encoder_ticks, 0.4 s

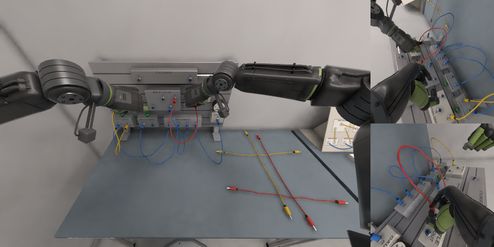R joints 114 30 -106 93 91 -43 -40, 592 -45 1142, 68 -15 -72, 0 98 -21, 3, tips 18 34 106, 19 58 108, 7 45 64, -10 43 56, -22 42 51. L joints 114 59 -91 124 76 -65 -18, 483 196 1184, 62 35 -70, -33 93 17, 13, tips 17 -27 107, 18 -67 108, 6 -44 74, -10 -40 66, -22 -39 59. Torso joints 464. Base. Head 0 40. Camera 109 1 1442, 76 0 -65, 0 -100 0
3345,2384,836,3104,3081,1562,1590,3,18,34,106,19,58,108,7,45,64,-10,43,56,-22,42,51,3346,2724,1016,3463,2909,1304,1848,13,17,-27,107,18,-67,108,6,-44,74,-10,-40,66,-22,-39,59,464,0,0,2048,2048,2504

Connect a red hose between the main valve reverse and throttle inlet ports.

3323,2373,861,3053,3141,1545,1504,0,18,38,104,19,54,106,7,45,64,-11,42,57,-22,42,52,3345,2724,1016,3463,2909,1304,1848,13,17,-27,107,18,-67,108,6,-44,73,-10,-40,66,-22,-39,60,464,0,0,2048,2048,2505
